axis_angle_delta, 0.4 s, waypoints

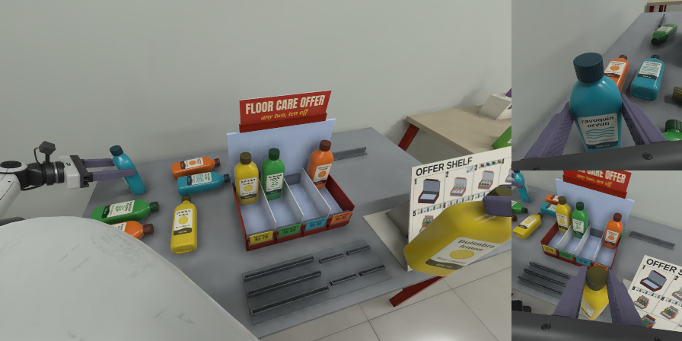R 468 -117 386, 32 67 -67, 90 -44 -1, 32. L 302 738 122, 89 -13 -44, -14 -99 1, 70. Base. Head 36 42. Camera 138 50 590, 60 44 -67, 59 -81 0

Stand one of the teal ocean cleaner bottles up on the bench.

right position: -0.1 -0.1 0.1; rotation: 0.87 -0.49 0.03 0.2; gripper: 0.0
left position: -0.2 0.0 -0.8; rotation: -0.60 -0.66 -0.45 0.2; gripper: 6.0
base: 0.0 0.0 0.0
head: -0.1 0.0
